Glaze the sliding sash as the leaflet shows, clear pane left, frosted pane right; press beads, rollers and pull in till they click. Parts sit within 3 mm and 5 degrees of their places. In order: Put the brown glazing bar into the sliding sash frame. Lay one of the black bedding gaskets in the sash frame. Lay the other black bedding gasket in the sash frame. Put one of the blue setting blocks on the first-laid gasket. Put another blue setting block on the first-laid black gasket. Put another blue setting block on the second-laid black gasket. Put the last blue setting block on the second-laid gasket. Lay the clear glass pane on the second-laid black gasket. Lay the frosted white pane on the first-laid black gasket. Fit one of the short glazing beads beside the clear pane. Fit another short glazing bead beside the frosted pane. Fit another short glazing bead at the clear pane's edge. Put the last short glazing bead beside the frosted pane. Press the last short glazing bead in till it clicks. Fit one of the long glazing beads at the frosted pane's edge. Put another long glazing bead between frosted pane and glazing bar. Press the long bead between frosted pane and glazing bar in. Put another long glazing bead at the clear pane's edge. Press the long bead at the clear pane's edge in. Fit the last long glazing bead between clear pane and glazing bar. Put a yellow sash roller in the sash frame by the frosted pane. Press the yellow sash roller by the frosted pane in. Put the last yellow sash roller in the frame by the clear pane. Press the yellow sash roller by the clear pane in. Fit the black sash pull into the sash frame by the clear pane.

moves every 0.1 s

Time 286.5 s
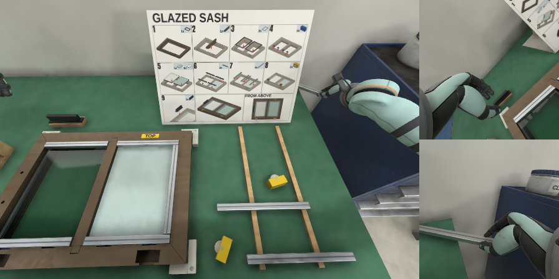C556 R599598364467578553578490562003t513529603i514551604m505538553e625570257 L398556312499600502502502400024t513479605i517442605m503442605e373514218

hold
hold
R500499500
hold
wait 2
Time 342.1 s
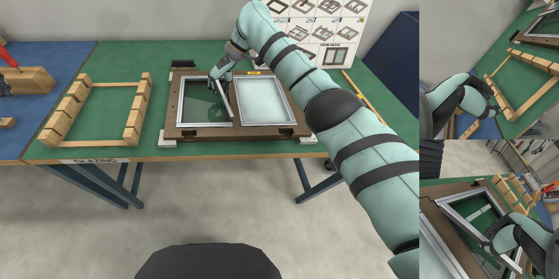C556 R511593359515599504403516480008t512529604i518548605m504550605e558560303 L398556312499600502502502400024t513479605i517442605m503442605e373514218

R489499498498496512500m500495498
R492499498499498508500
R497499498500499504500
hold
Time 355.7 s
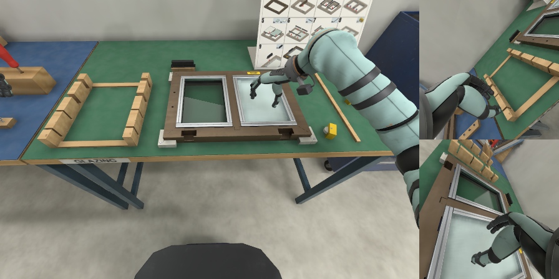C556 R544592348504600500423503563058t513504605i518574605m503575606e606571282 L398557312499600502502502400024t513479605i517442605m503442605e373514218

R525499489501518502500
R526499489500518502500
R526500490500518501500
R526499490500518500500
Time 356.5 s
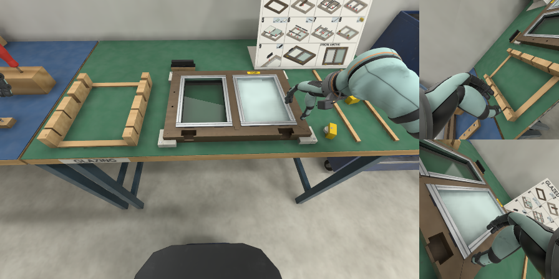C556 R567592339501600501470499595058t513504605i518574605m503575606e623566263 L398556312499600502502502400024t513479605i517442605m503442605e373514218

R525499488499518500500
R526499489499518500500
R525498489500518500500
R525497489500518499500
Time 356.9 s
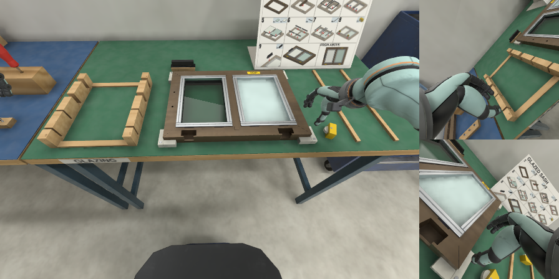C556 R578592334500600501497499600058t513504605i518574605m503575606e628560255 L398556312499600502502502400024t513479605i517442605m503442605e373514218

R525498489499518499500
R526499489500519500500
R525501488500518500500
R523503488500517500500
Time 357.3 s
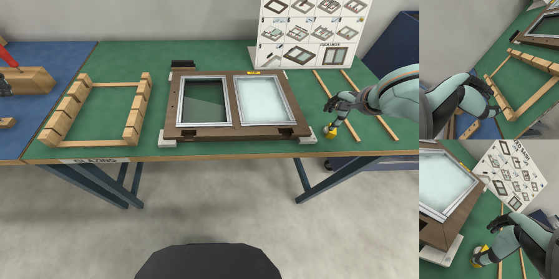C556 R589592329501600500525500597058t513504605i518574605m503575606e631552248 L398556312499600502502502400024t513479605i517442605m503442605e373514219

R518506491499513500500
R511508494499508499500
R505505497500504499500
hold
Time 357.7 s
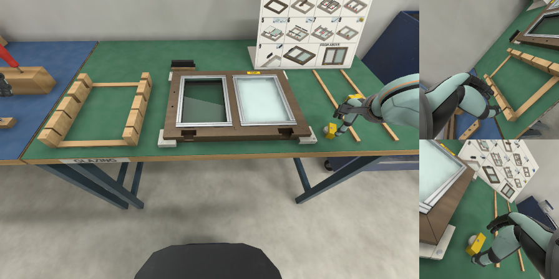C556 R594595327501600500539500592058t513504605i518574605m503575606e632550246 L398556312499600502502502400024t513479605i517442605m503442605e373514219

hold
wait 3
R499499499
hold
hold
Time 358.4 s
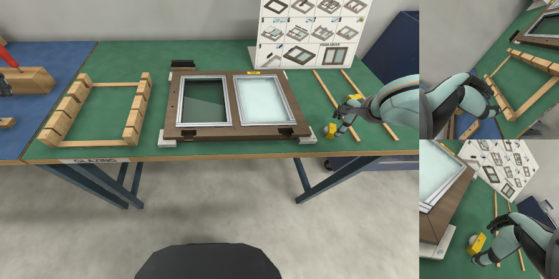C556 R594596327501600500539500592058t513504605i518574605m503575606e632551246 L398556312499600502502502400024t513479605i517442605m503442605e373514219

hold
R500504500500500501500
R499509500
R499511500501500501500e499514501
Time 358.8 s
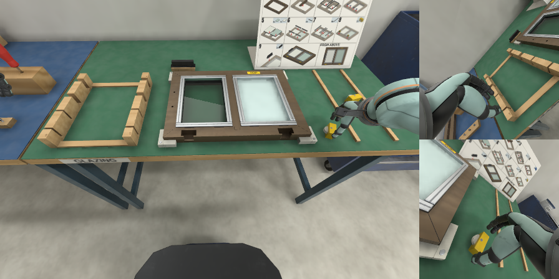C556 R594599327500600500539500592058t513504605i518574605m503575606e632552246 L398556312499600502502502400024t513479605i517442605m503442605e373514219

R499510500t500502500i500497500m500497500
R499505500t500507500i500491500m500492500
R499501499499500498500t500511500i500488500m500488500
R500499499t500511500i500488500m500488500
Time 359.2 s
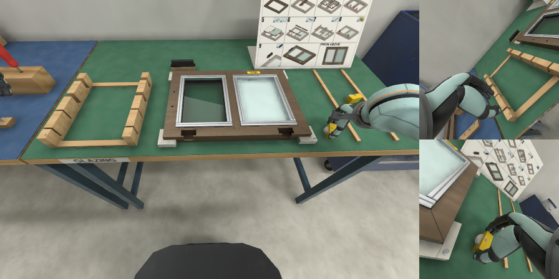C556 R593601327501600499539500592042t513511605i518565605m503566606e631556247 L398556312499600502502502400024t513479605i517442605m503442605e373514218

Rt500510500i500488500m500487500
Rt500501499i500499499m500499499
R500497499t500509499i500497499m500499499
R500487499t501517497i499494498m500498498
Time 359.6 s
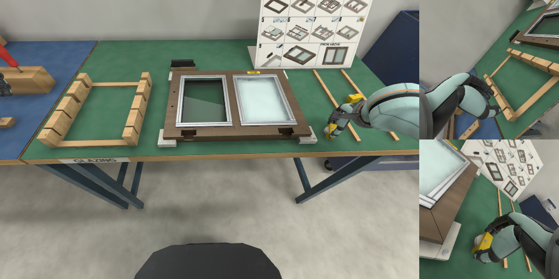C556 R593600327501600499539500592041t513511605i518563605m503564606e631556247 L398556312499600502502502400024t513479605i517442605m503442605e373514218

R500475499500499500500t501518497i499491498m500496498
R500466499500494500500t501518497i499489498m501492498
R498462499500489500500i500488498
R495471499500486500500
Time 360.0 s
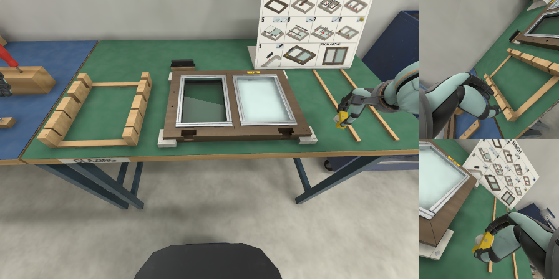C556 R593586327502600499528500596039t513512604i518563605m504564605e632547246 L398556312499600502502502400024t513479605i517442605m503442605e373514218

R492483498500483500500
R490491498500481501500
R489495499500481501500e500508500
R488497499501482500500e501512500
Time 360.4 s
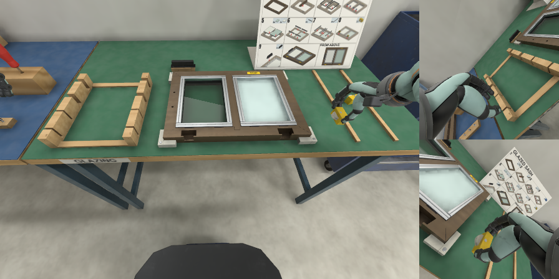C556 R588583327502600500500500600039t513512604i518563605m504564605e632547244 L398557312499600502502502400024t513479605i517442605m503442605e373515219

R488497498501482500500e500512502
R488498497500481500500
R488497497500481500500
R487499497499482501500
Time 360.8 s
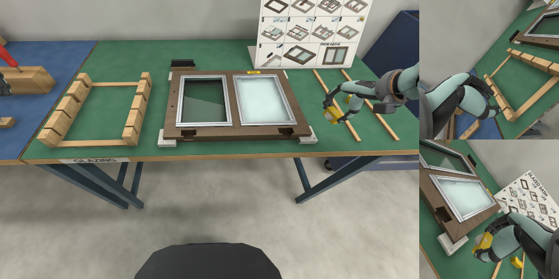C556 R583583326502600500471500596039t513512604i518563605m504564605e632550245 L398556312499600502502502400024t513479605i517442605m503442605e373514218

R487499498499482501500
R487499498499481500500
R487499499499481500500
R487499499499482500500
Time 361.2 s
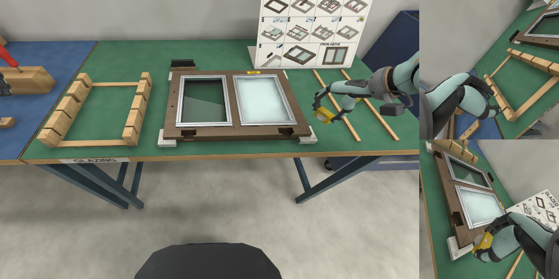C556 R577583326502600499445502583039t513512604i518563605m504564605e631555249 L398556312499600502502502400024t513479605i517442605m503442605e373514218

R488500498499482500500
R488499498499482500500
R488497498498482500500
R487497498498481500500
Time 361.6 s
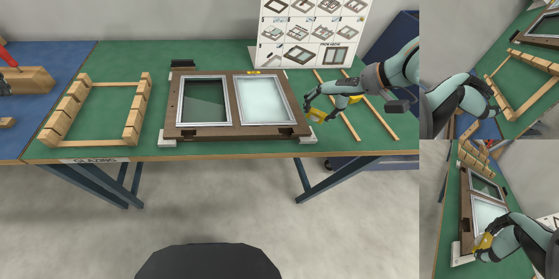C556 R572583326502600497424504565039t513512604i518563605m504564605e628558255 L398556312499600502502502400024t513479605i517442605m503442605e373514218

R486499498498481500500
R486499497497482500500
R486499497497482500500
R487500498497482500500
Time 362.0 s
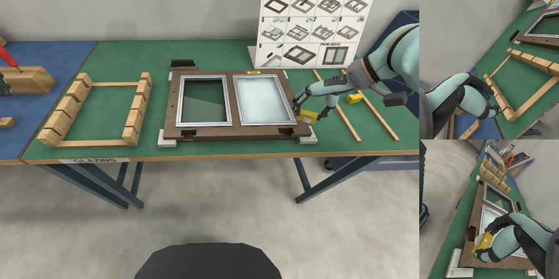C556 R566583325503600494410506543039t513512604i518563605m504564605e624561262 L398556312499600502502502400024t513479605i517442605m503442605e373514218

R488501498497482499500
R488501499497482499500
R487502499497482500500
R487506498497482500500
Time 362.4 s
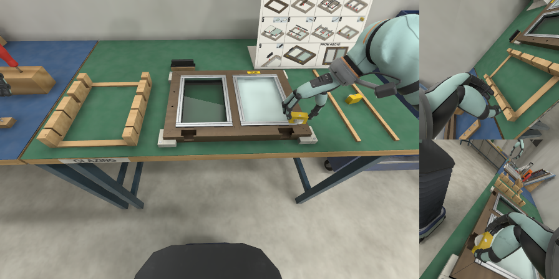C556 R560585325507599490401508512039t513512604i518563605m504564605e619562271 L398556312499600502502502400024t513479605i517442605m503442605e373514218

R488510498498484499500e484510516
R492513498499489499500
R497512499499494500500
R500507499
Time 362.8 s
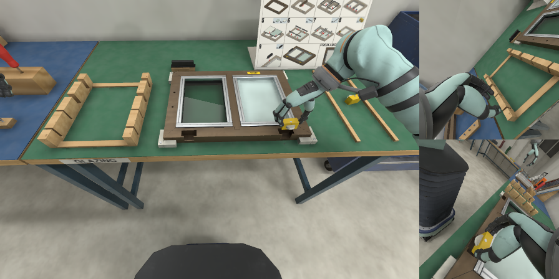C556 R557591325509599489400508497039t513512604i518563605m504564605e614566275 L398557312499600502502502400024t513479605i517442605m503442605e373514218

hold
R500499499
hold
R500499498
R500502497
R500505496500501501500
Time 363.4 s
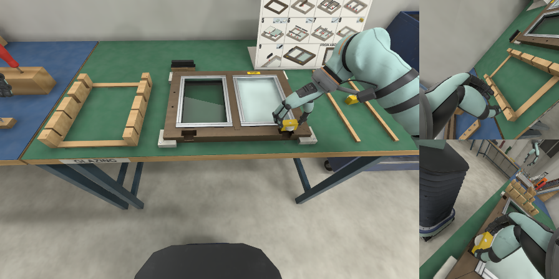C556 R557591325509599489400509497039t513512604i518563605m504564605e614567275 L398556312499600502502502400024t513479605i517442605m503442605e373514218

R500505497
R500503498
R499501499502500501500
R499500499504500502500
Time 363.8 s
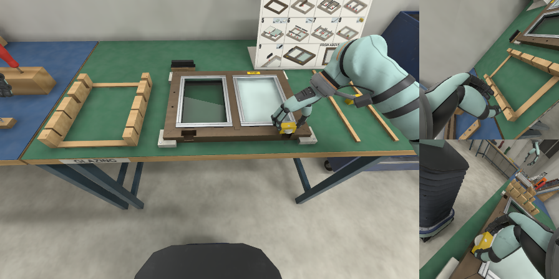C556 R557594324507599490400507498039t513512604i518563605m504564605e614569274 L398556312499600502502502400024t513479605i517442605m503442605e373514218

R500500498504500503500
R501501497504499503500
R501501498504500503500
R501501498504500503500
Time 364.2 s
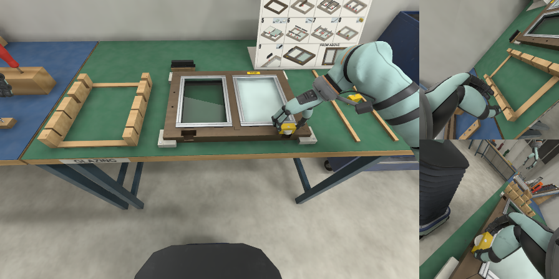C556 R557595324503600497400503498039t513511604i518562605m504563605e616572271 L398556312499600502502502400024t513479605i517442605m503442605e373514218

R500500497504500503500
R500500497503500503500
R500501498
R500502498
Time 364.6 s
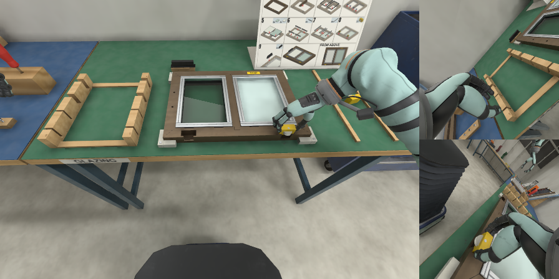C556 R557596323499600501400499498039t513511604i518562605m504563605e616574268 L398556312499600502502502400024t513479605i517442605m503442605e372514219

hold
Rt502518497i500490498m499494498
hold
hold
R500502500499500500500
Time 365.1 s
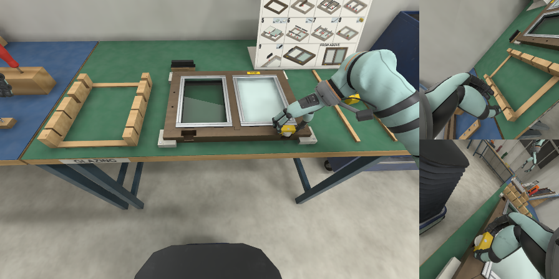C556 R557596323499600501400499498039t513511604i518562605m503563605e617574268 L398556312499600502502502400024t513479605i517442605m503442605e373514218

R499504500t501514498i500492499m500496499
R499502499t500505500i500497500m500499500
R499500498501500500500t499500500i500501500m500501500
Rt500499500i500502500m500502500
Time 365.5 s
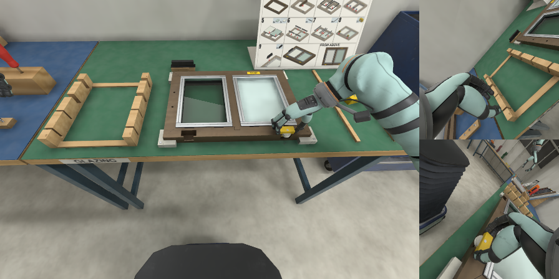C556 R557598323499600501400499498042t513509605i518563605m503563605e616575268 L398556312499600502502502400024t513479605i517442605m503442605e373514218

R500499499t500499500i500502500m500503500
R500495499t500499500i500503500m500503500
R500490499t500495500i500508500m500508500
R501488499t500496500
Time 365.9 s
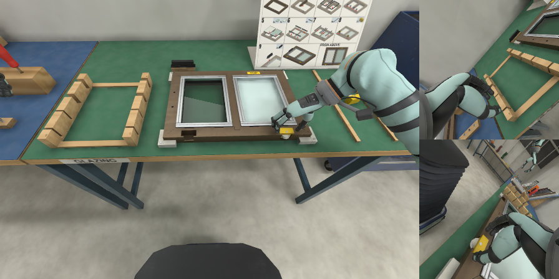C556 R557595323499600501400499498050t513506605i518568605m503569605e617574268 L398556312499600502502502400024t513479605i517442605m503442605e373514218

R500489498t500498500
R493493500t500502500
R486497502
R484499502
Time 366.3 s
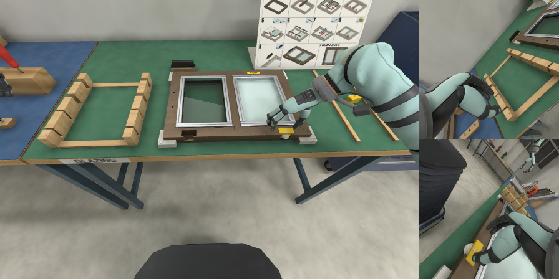C556 R553593324499600500400499498053t513506605i518572605m503572605e615573271 L398556312499600502502502400024t513479605i517442605m503442605e373514219

R486500501
R492504499501500501500
R498507498e496511499
R501508499
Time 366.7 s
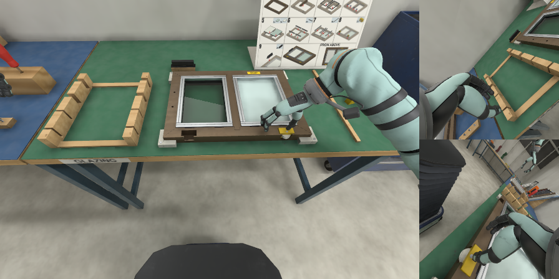C556 R550596324499600501400499498053t513507605i518572605m503572605e613575272 L398556312499600502502502400024t513479605i517442605m503442605e373514218

R501508499500500500500
R500507499
R500508500
hold
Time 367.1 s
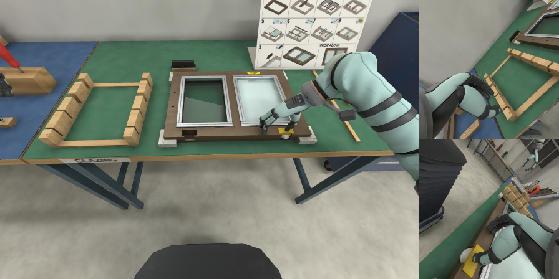C556 R550597325500600502400500498054t512505604i518572605m503572605e613577273 L398557313500600502502502400024t513479605i517442605m503442605e373514219

R502506500
R503501500
R503494500t500503500
R502489500
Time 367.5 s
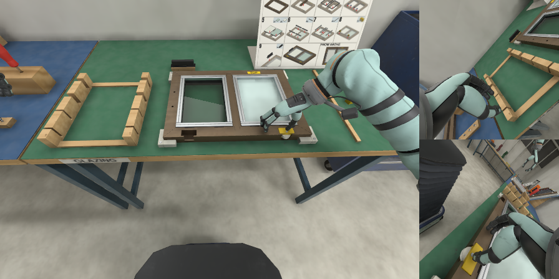C556 R550596324500600501400500498052t513507604i518572605m503572605e613576272 L398556312499600501502501400024t513479605i517442605m503442605e373514218

R501487499t500501500
R500491498t500499500
hold
hold
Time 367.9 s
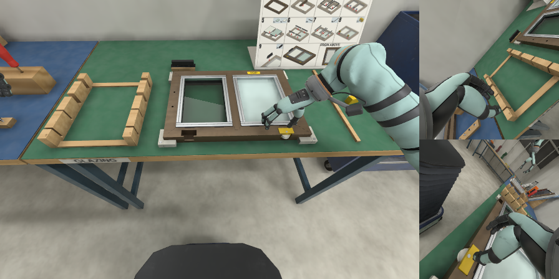C556 R550593324499600501400499498052t513507604i518572605m503572605e614574273 L398556312499600502502502400024t513479605i517442605m503442605e373514218

hold
hold
R506498501500505500500t500497500i499503500m501502500
R511498504500511500500m501503500
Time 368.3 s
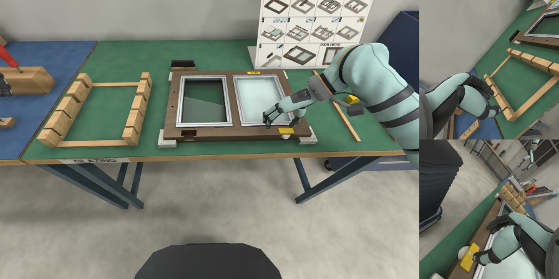C556 R551593324499600501400499501053t513507604i518572605m503572605e614574272 L398556312499600502502502400024t513479605i517442605m503442605e373514218

R515499507500515500500
R517499508500517500500i500501500m500501500
R517498508500518500500
R517498507500518500500e507501490
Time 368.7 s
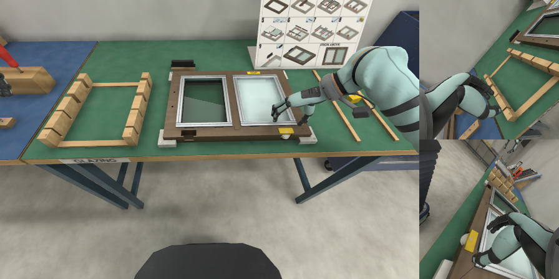C556 R558593328499600501403499526058t513504604i517574605m504575605e618573267 L398556312499600502502502400024t513479605i517442605m503442605e373514218

R519499507500518500500
R520499508501518499500
R519499508501519499500
R518499507500519500500
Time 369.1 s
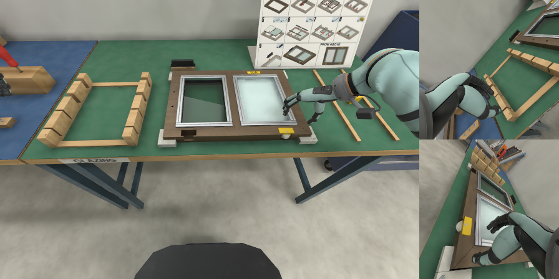C556 R567593332500600501417499555058t513504604i518574605m504575605e622572262 L398556312499600502502502400024t513479605i517442605m503442605e373514218

R518499507500518500500
R517500508500518499500
R517499509500518499500
R518498508500518500500
